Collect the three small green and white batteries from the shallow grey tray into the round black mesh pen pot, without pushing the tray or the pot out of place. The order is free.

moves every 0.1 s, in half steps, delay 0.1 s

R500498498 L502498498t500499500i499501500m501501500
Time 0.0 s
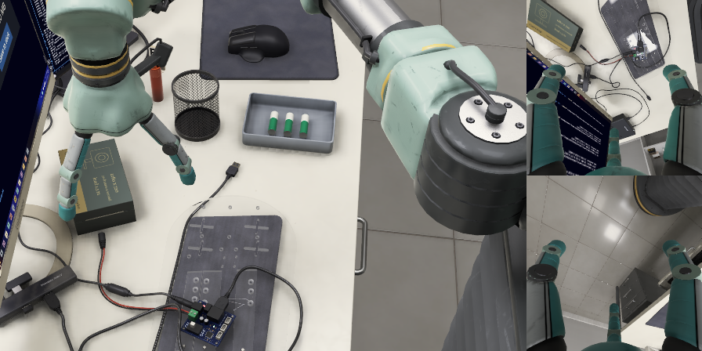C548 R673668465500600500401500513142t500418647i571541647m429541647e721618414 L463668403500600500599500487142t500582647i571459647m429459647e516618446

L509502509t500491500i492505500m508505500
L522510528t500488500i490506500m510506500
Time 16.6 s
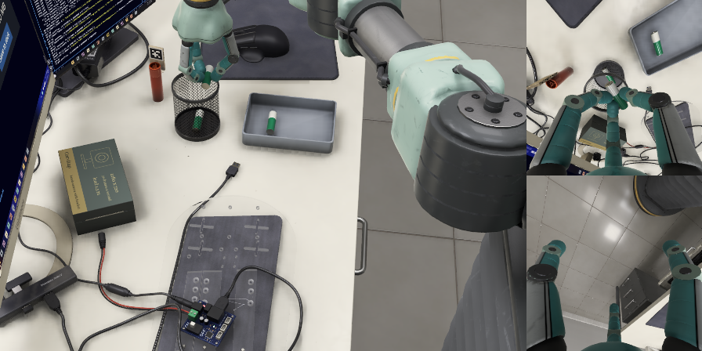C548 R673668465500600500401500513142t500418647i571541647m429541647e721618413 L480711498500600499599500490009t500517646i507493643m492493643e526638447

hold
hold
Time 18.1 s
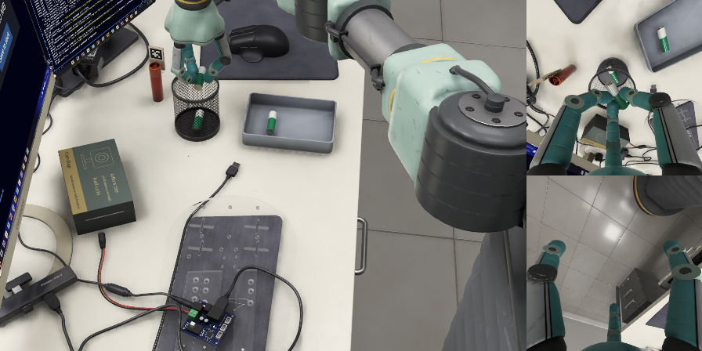C548 R673668465500600500401500513142t500418647i571541647m429541647e721618413 L479712498500600500599500490009t500517646i507493643m492493643e526638447

L499526494
L501524496
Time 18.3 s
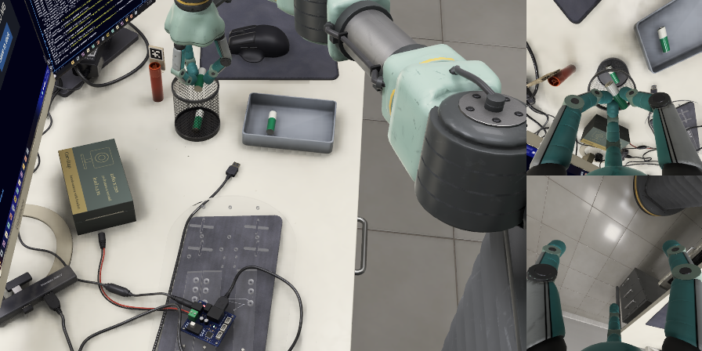C548 R674668465500600500401500513142t500418647i571541647m429541647e721618413 L479714498500600500599500490009t500517646i507493643m492493643e525640446

hold
hold
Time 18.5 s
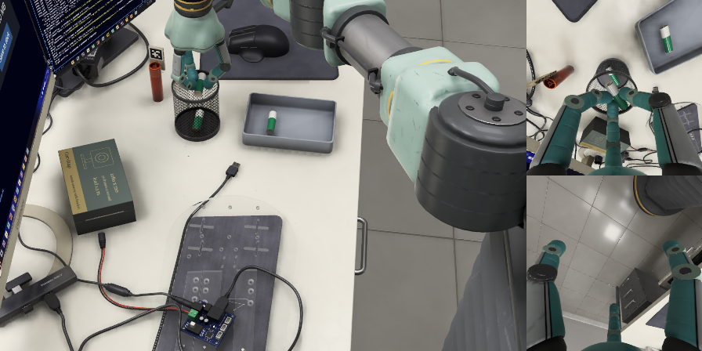C548 R673668465500600500401500513142t500418647i571541647m429541647e721618413 L479715498500600500599500490009t500517646i507493643m492493643e525640446

hold
L503496494
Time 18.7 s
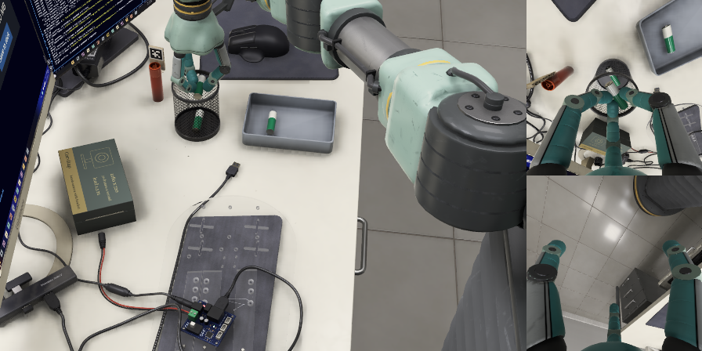C548 R673668465500600500401500513142t500418647i571541647m429541647e721618413 L479717498500600500599500490009t500517646i507493643m492493643e524641445

hold
hold
Lt500493497i498504499m502504499
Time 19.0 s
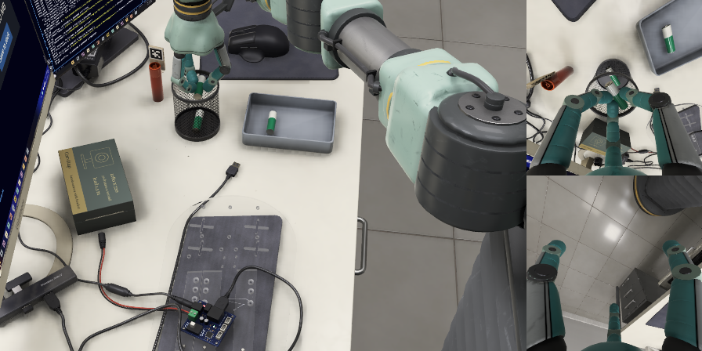C548 R673668465500600500401500513142t500418647i571541647m429541647e721618413 L479717498500600500599500490009t500517646i507493643m492493643e524641445

Lt500497499i503501501m497501501
Lt500502500i509498503m491498503
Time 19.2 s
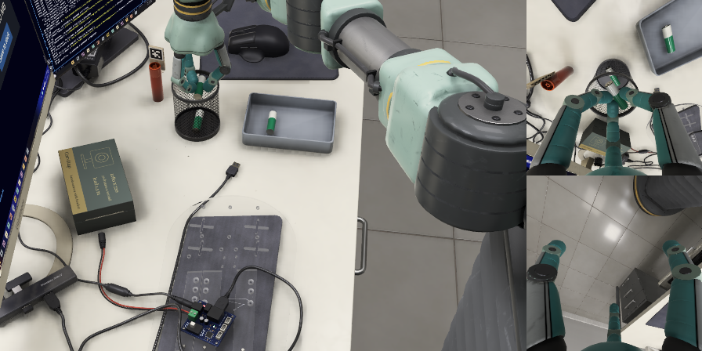C548 R673668465500600500401500513142t500418647i571541647m429541647e721618413 L479717498500600500599500490009t500517646i508493644m492493644e524641446

Lt500504500i511497503m489496503
Li509496502m491496502
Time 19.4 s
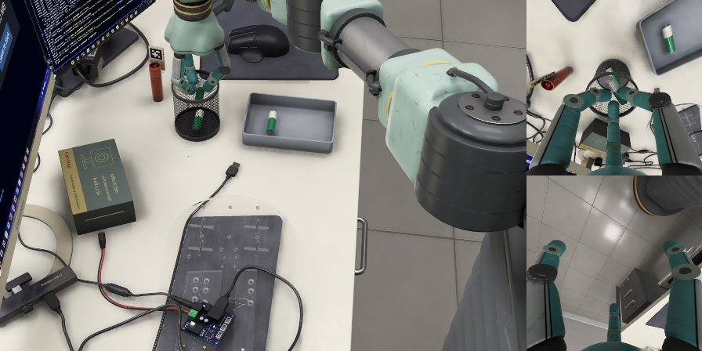C548 R673668465500600500401500513142t500418647i571541647m429541647e721618413 L479717498500600500599500490019t500519646i514492646m486491646e524641446

hold
Li502499500m498499500
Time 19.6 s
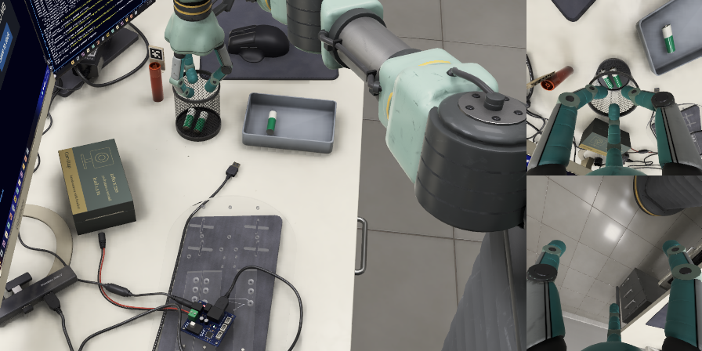C548 R673668465500600500401500513142t500418647i571541647m429541647e721618413 L479717498500600500599500490025t500521646i518490646m482489646e524641446

hold
L503484494
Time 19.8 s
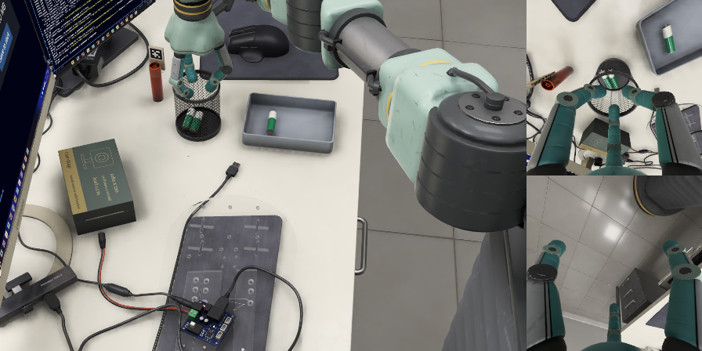C548 R673668465500600500401500513142t500418647i571541647m429541647e721618413 L479717498500600500599500490027t500521646i519489646m481489646e524641446

L503466494
L519450497500502500500
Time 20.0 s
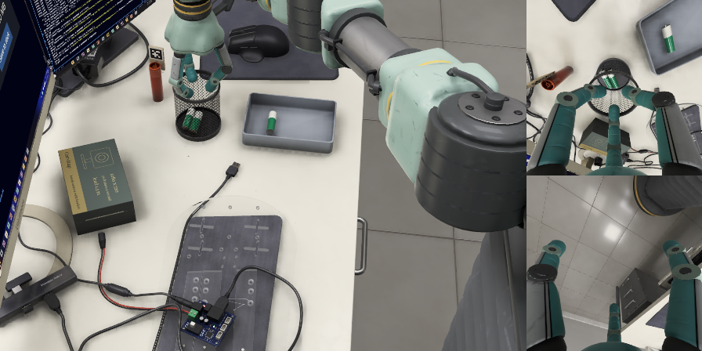C548 R673668465500600500401500513142t500418647i571541647m429541647e721618413 L479715498500600500599500490027t500521646i519489646m481489646e525640446

L545444497
L581460498
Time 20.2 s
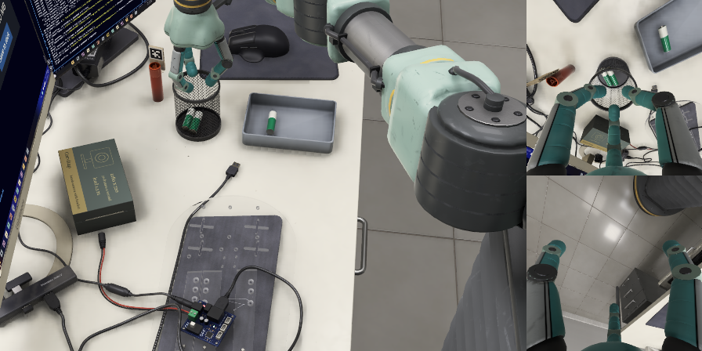C548 R673668465500600500401500513142t500418647i571541647m429541647e721618413 L481711498500600500599500489027t500521646i519489646m481489646e529638448

L608488496e618488522
L622520496
